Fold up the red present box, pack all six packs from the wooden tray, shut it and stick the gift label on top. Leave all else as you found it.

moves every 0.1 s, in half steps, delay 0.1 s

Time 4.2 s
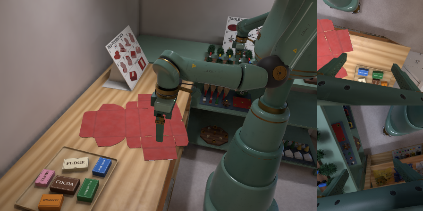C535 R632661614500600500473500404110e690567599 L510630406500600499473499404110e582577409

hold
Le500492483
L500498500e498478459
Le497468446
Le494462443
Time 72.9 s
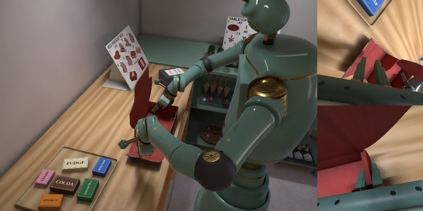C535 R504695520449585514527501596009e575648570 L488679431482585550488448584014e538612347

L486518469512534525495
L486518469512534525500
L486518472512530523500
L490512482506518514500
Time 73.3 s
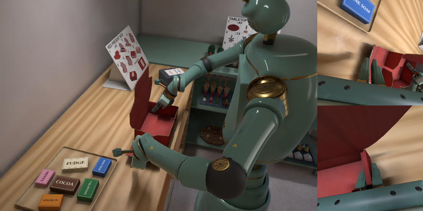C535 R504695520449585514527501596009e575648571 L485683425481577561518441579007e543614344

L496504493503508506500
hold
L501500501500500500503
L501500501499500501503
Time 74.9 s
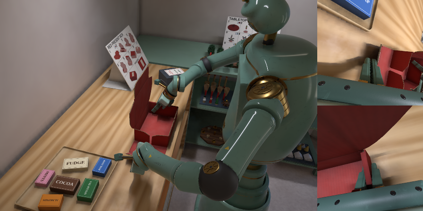C535 R504695520449585514527501596009e575648570 L487691433481575563521440577004e539619348

L515466551525492503540
L516476558534488505540
L519482561530490504516
L518482562521494501503
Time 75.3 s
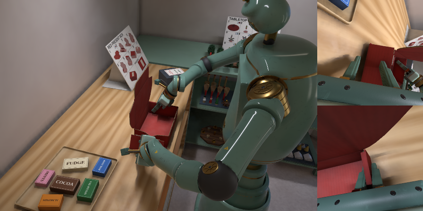C535 R504695520449585514527500596009e575647571 L490686444474560575517426565055e539621348

L516482561511498500500
L515482559504500499510
L513484555492502500500
L509488548477502506500
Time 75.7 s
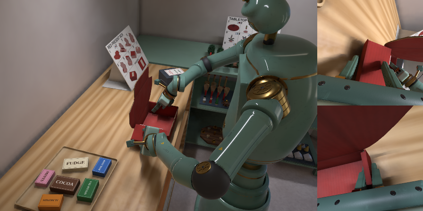C535 R504695520449585514527500596009e575647570 L493682457474558577517424563060e536625353

L506496545462500510500
L503502542451500513489
L499508535444500515500
L495514526442500516492
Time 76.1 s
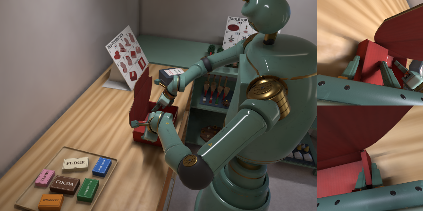C535 R504695520449585515528500596009e575648570 L493682465468577554523451584050e526629366

L490522516442500516500
L487526507445500516490
L487526499451498513500
L490526496459500510490
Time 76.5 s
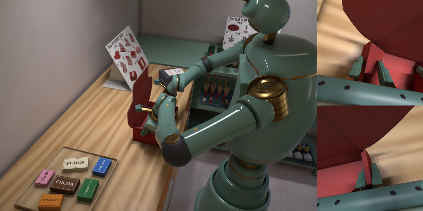C535 R504695520450585515528500596009e575648570 L491686468458588521525489596035e517628384

L491522492476500504500
L493520493492500500490
L491520492499500499492
L491526492500500503490
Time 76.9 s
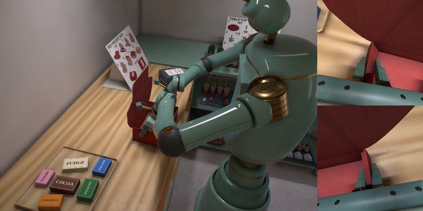C535 R504695520450585515529500596009e575647570 L489688466456589512526499597021e516628389

L487530490503500511500
L486530492504500518500
L487532493503498514500
L491526494
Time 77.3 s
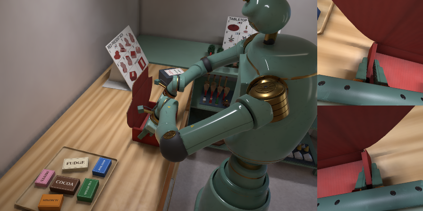C535 R504695520450585515529500596009e575648570 L488692466447584515526499597015e518632387

L497518494
L497518494497500500493
hold
hold
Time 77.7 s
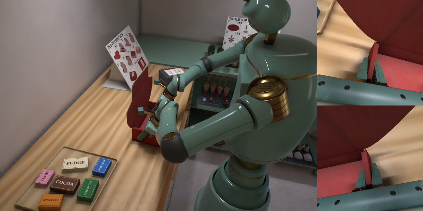C535 R504695520450585515529500596009e575648570 L487692466447584515526499597012e518632387

L499520496
L499522496499500501495
L499524496
L499528496499498501504
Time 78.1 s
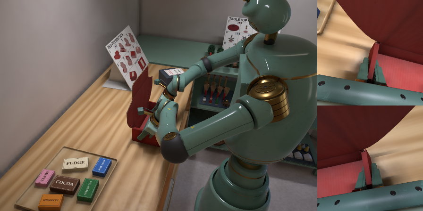C535 R504695520450585515529500596009e575648570 L487693465447584515526499596011e518632387

L497532497
L497534497
L497532497499500501500
hold
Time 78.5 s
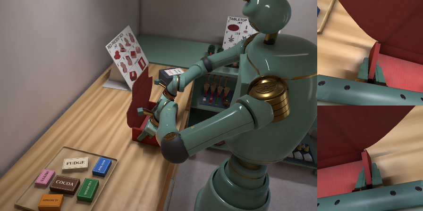C535 R504695520450585515529500596009e575648570 L487693465448584514525499597010e518632387

L497528497499500504504
hold
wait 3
L497512497500500503514
L497500497500500503503
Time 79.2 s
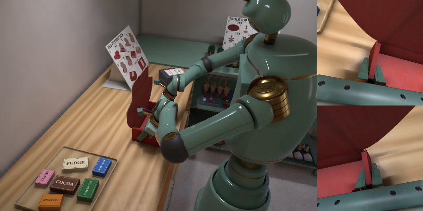C535 R504695520450585515529500596009e575648570 L487693465449585514526499597010e518632387

L497496497500500506500
hold
hold
hold
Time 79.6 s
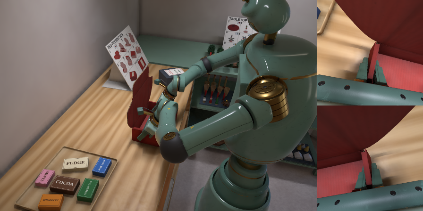C535 R504695520449585515528500596009e575648570 L487692465447584514526500597013e518632387

hold
L499502496500500500495
hold
hold
hold
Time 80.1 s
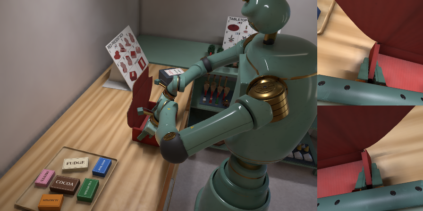C535 R504695520449585515528500596009e575648570 L487692465448584515526499597010e518632386

L499504499
hold
L499508499
L499514499
L499518499
L500522497
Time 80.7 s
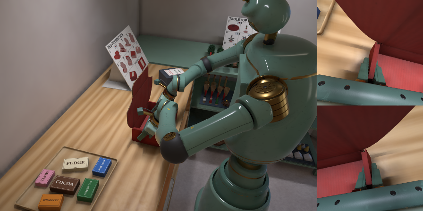C535 R504695520450585514528500596009e575648570 L487693465448584515526499597010e518632387

L500528497
L500532497
L499534496
hold
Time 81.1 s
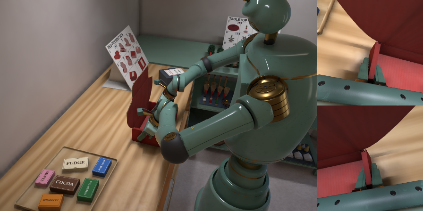C535 R504695520450585515528500596009e575648570 L487694465449585515526499597011e518632387

hold
L497526497
hold
hold
R493494499503496506523 L499508499500498506522
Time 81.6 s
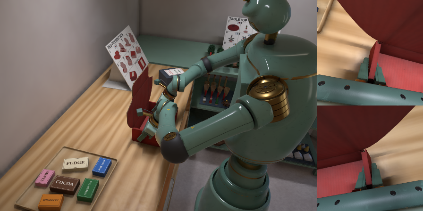C535 R504695520450585515528500596009e575648570 L487694465449585514526499597010e518632387

R489484497 L501486499
R508460494501496504500 L518456496
R535436490 L538430490
R551422488499502501500 L552420484503496500500e491462483
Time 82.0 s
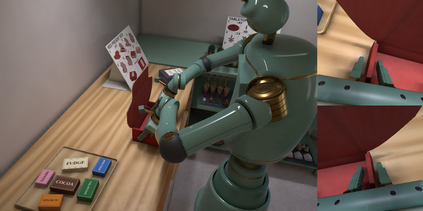C535 R507685518448584514526500596032e575646572 L493684464447584514525499597032e517629385

R554420491494512497528 L554418477504486493528
R558426498483530489500 L551424466508466480500
R561432506472548483500 L548430457514448469500
R558440512467558479500 L543440453518438464500
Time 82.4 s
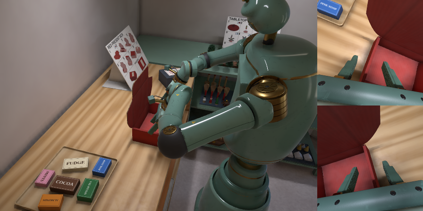C535 R520670519458590513550511586060e573641574 L503668457458590509497488599060e515619381

R550448518464560476500 L533450449518434464540
R536454521459558471500 L512466439517430466540
R521460524456554468495 L488484429514430469521
R503464525452548467500 L460506421511430477500
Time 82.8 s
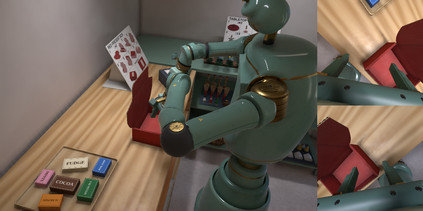C535 R526660524480598497583518553060e573629582 L504662443475597505446482582110e518611370

R489470528447544465500e530492527 L435522417507434484500
R475474531444540465505 L424530415507436487500
R468476533443536467500 L423532413506438489500
R464476531442536468500 L423532413504438490500
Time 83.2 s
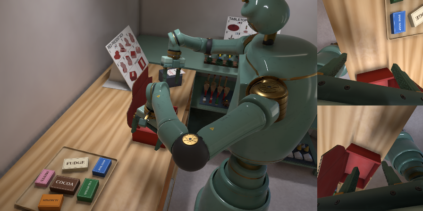C535 R521655529499594465596511525055e579627587 L490668427483599500416485552110e525611360

R464478531447534471500 L424532417504438490500
R476486521467520482500 L424532417506438491500
R492494506489506494500 L423530416506440491500
L424530417506440491500
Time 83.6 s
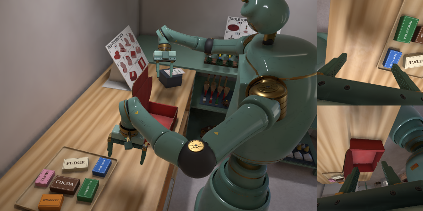C535 R516652534504582442600500508055e580628587 L471676406492600498400492503110e527613357

L423532419506438491500
R501502501500500500500 L423532419506438491500
L428530424504442493500
L456518454501464496500
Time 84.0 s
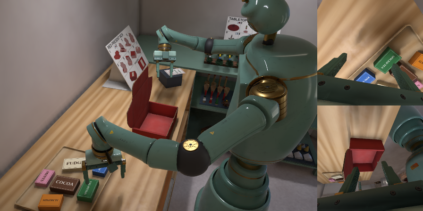C535 R516652534504582442600500508055e580628587 L458682391499600501407500464110e524616363

L484506485
hold
hold
L500500500
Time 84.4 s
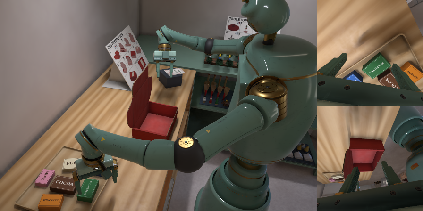C535 R516652534504582442600500508055e580628587 L456683389500600500409500459110e523616364

hold
B500502496
B502510483
B504520466
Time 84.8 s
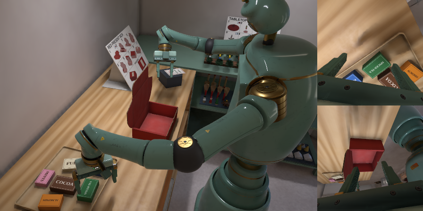C535 R517652535502582442600500504055e581628586 L452682393499600500407500462110e520616365

B506528451
B507534441
B508538434
B509538434
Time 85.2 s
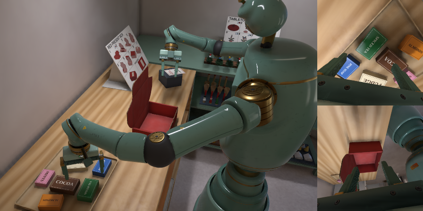C535 R525652538492582443599500486055e596628578 L435683410500600500402500479110e498616370

B508534441
B506528452
B504520467
R503498500 B502510484
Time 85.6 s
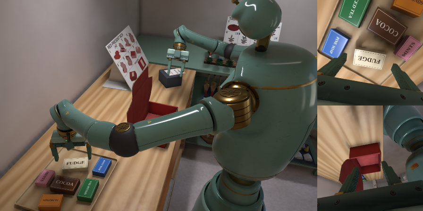C535 R529652540485582444597500475055e607628570 L425683423500600500400500491110e481616378

hold
hold
hold
hold
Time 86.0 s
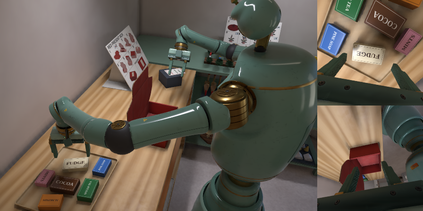C535 R530652540485582444597500474055e608628569 L425683424500600500400500492110e480616378

L506522500500498500500
L513544501
L510552501500498500500
L504548499
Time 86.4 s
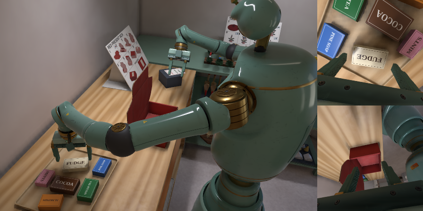C535 R530652540485582444597500474055e608628569 L426690424500600500400500490110e480619379

L501538499
L500526500
L501514501
L501504501500500500476
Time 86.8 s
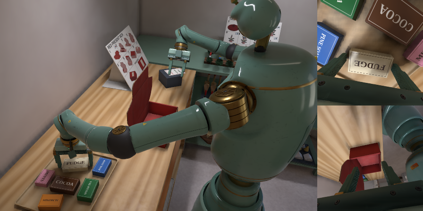C535 R530652540485582444597500474055e608628569 L426697424500600500400500490110e481622381

L501498499
hold
hold
L500494500
